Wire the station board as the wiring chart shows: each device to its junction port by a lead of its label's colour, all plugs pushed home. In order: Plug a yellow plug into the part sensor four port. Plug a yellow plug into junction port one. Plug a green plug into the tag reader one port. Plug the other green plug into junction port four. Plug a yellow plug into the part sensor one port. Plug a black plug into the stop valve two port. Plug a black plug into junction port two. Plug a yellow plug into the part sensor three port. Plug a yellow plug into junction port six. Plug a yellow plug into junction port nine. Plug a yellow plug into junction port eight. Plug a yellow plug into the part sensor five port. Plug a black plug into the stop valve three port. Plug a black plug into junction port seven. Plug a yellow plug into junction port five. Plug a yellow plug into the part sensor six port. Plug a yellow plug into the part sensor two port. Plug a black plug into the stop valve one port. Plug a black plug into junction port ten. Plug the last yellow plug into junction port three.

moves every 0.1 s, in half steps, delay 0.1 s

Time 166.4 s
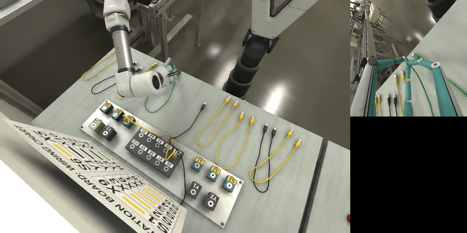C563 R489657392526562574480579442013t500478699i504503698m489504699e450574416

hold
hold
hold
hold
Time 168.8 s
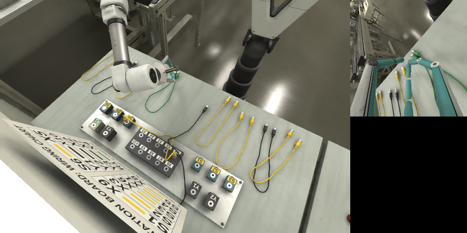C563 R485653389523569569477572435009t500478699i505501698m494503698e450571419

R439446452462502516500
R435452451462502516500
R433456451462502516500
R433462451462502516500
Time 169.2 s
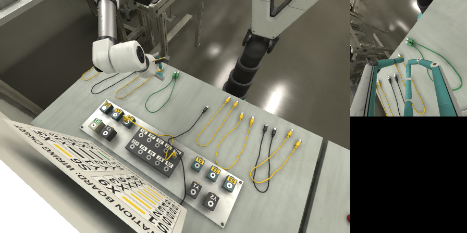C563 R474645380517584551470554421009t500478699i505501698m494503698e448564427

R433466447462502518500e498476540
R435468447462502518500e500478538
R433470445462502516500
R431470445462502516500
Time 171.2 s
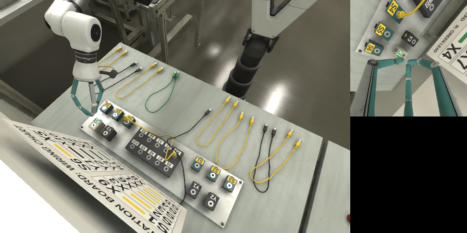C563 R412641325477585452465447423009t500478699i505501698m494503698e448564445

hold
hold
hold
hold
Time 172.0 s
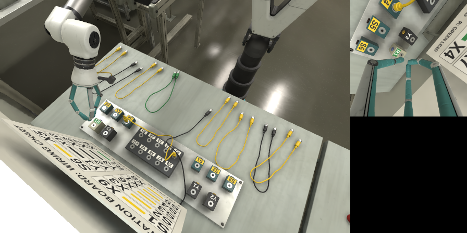C563 R411643323476584452465446423009t500478699i505501698m494503698e448564444

hold
hold
hold
hold
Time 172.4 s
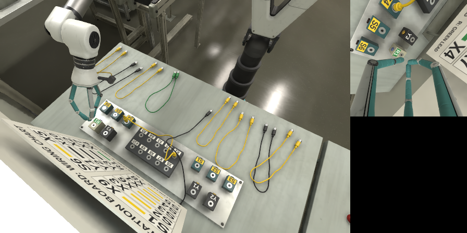C563 R411643323477584452465446423009t500478699i505501698m494503698e448564444

hold
hold
hold
hold
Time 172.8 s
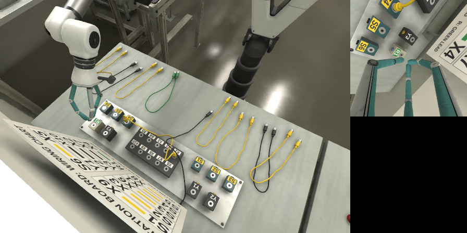C563 R411643323477584452465446423009t500478699i505501698m494503698e448564444

hold
hold
hold
hold
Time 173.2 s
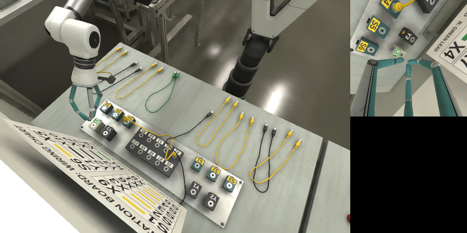C563 R411643323477584452465446423009t500478699i505501698m494503698e448564444

hold
hold
hold
hold
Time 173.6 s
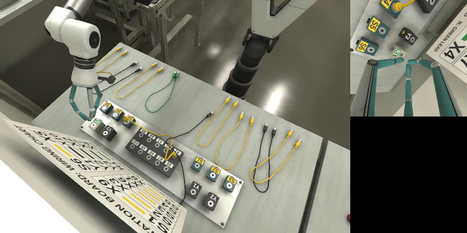C563 R411643323477584452465446423009t500478699i505501698m494503698e448564444

hold
hold
hold
hold
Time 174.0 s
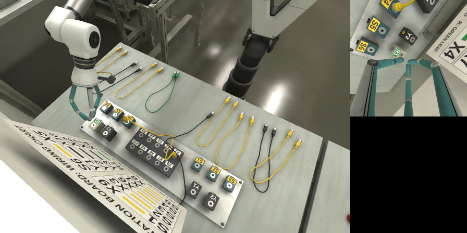C563 R411643323477584452465446423009t500478699i505501698m494503698e448564444

hold
hold
hold
hold
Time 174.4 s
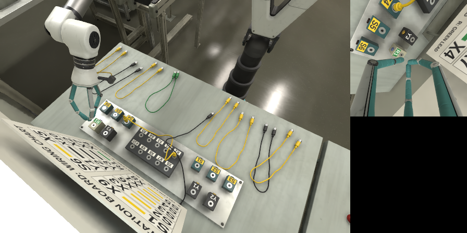C563 R411643323477584452465446423009t500478699i505501698m494503698e448564444

hold
hold
hold
hold
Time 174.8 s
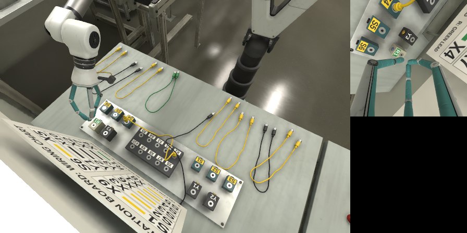C563 R411643323477584452465446423009t500478699i505501698m494503698e448564444

hold
hold
hold
hold
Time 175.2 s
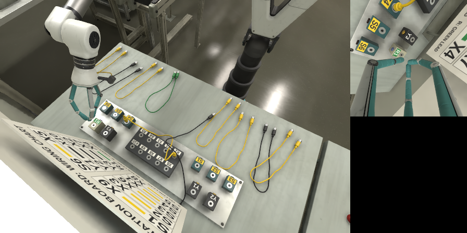C563 R411643323477584452465446423009t500478699i505501698m494503698e448564444

hold
hold
hold
hold
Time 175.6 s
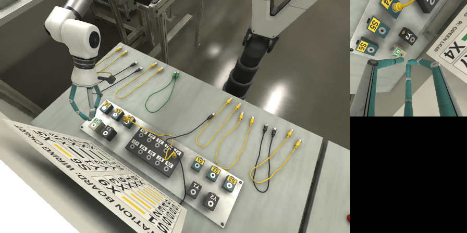C563 R411643323477584452465446423009t500478699i505501698m494503698e448564444

hold
hold
hold
hold
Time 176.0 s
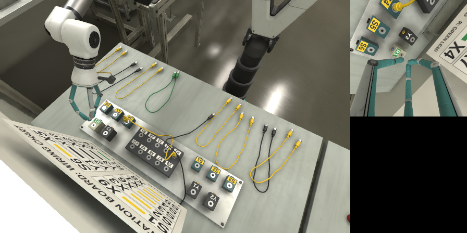C563 R411643323477584452465446423009t500478699i505501698m494503698e448564444

Ri504505501m495503501
Ri503504500m496503500
Ri504503500m496503500
Ri505503500m495503500
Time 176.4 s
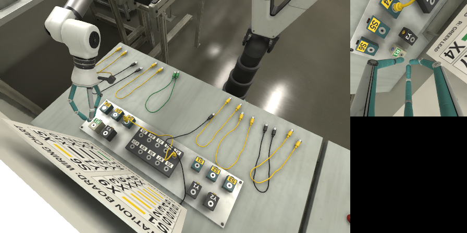C563 R411643323477584452465446423015t500478699i507504698m491505699e448564444

Ri505503501m495503501
Ri506503501m496503501
Ri504502501
hold
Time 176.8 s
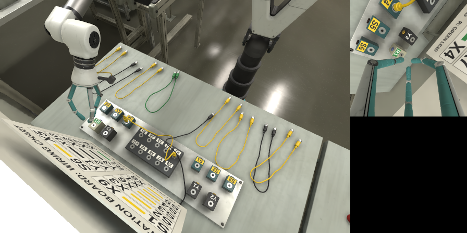C563 R411643323477584452465446423023t500478699i514508699m486509699e448564444

Rm499500500
hold
hold
hold
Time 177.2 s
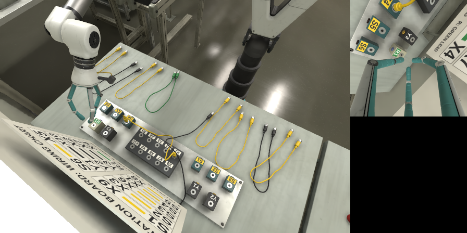C563 R411643323477584452465446423025t500478699i515508699m485509699e448564444

hold
hold
R515488512
R528478525502500500500
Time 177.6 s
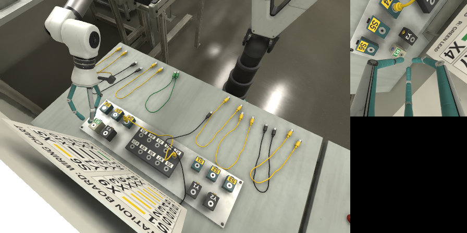C563 R411643323477584452465446423025t500478699i515508700m485509699e448564444

R548468541513500495500
R565464553525498490500
R579468556536496486500
R587476557542496484500
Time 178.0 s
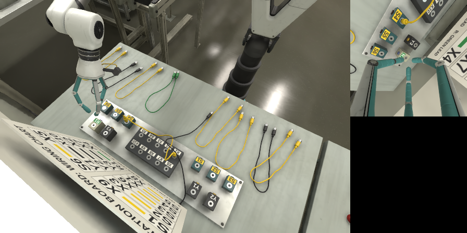C563 R419639330479589458464454419025t500478699i515509700m485509699e449563448

R588482559542496484500e496482479
R590486561544496484500e497482474
R588490561542496484500e497486472
R588496559544496484500
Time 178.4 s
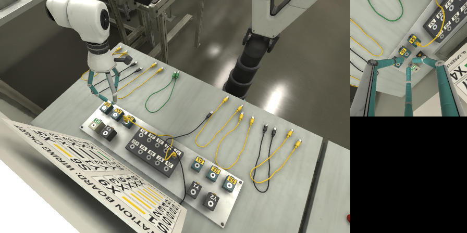C563 R434637342488597480463477410025t500478699i515509700m485509699e448560445

R589502557544496484500
R591508557544496484500
R592514560542496484500
R590520561542498484500e498502462
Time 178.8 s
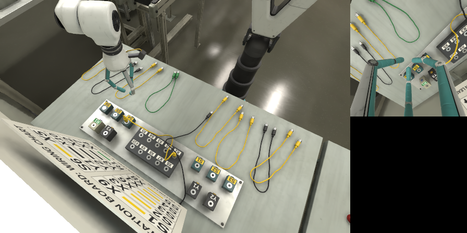C563 R449638353497600505465503407025t500478699i515509700m485509699e448559439

R590524559542498484500e498502458
R589524557542498484500
R587526555542496484500
R585528555542496484500
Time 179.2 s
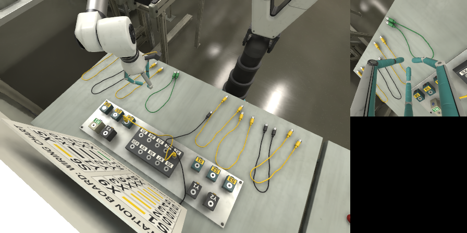C563 R464642365506596528467528410025t500478699i515509700m485509699e448559432

R583536557542496484500
R583542559542496484500
R578548560542498484500
R576554562542498484500
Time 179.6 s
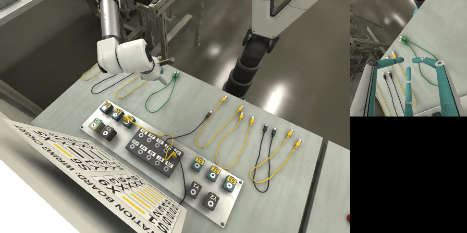C563 R479647376513585551473552419025t500478699i515509700m485509699e449563424

R570560561542498484500e511544453
R562566563540496484500
R547560553534496485500
R532552543525498488500
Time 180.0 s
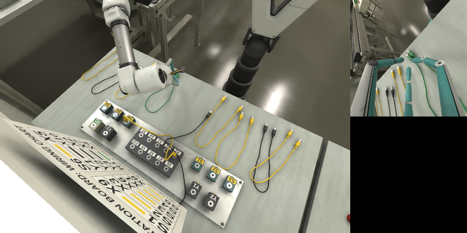C563 R490657388519569570480573434025t500478699i515509700m485509699e450570415

R517530526515500493500
R509514513
R504502504502500500500
hold
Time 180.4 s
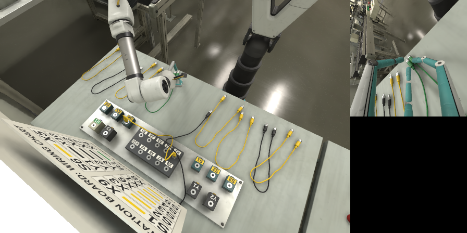C563 R493662392521561576484579441025t500478699i515509700m485509699e452576412

hold
hold
hold
hold
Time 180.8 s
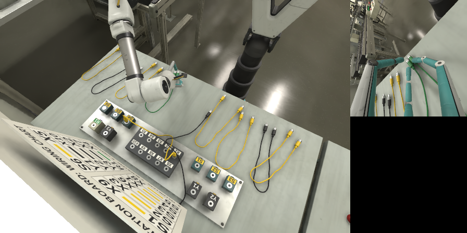C563 R493662392521561576484579441025t500478699i515509700m485509699e452576412

hold
hold
hold
hold
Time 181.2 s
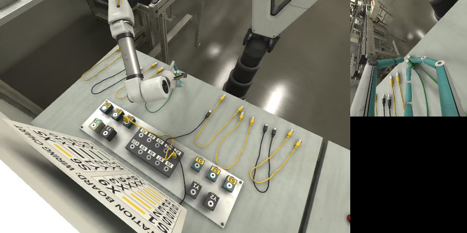C563 R493662392521561576484579441025t500478699i515509700m485509699e452576412

hold
R494498518498504500500
R486500535498508500500
R484504541
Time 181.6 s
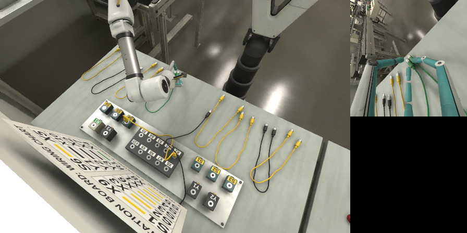C563 R492662393522561576483579441025t500478699i515509700m485509699e452576412

R489508533
R494508518
R499508508
R506504505
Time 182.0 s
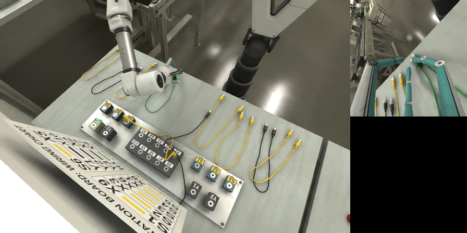C563 R490663398524562575482579441025t500478699i515509700m485509699e450576419

R510502501
R514498499i501502500
R517498496i502504501
R515498495i502506501
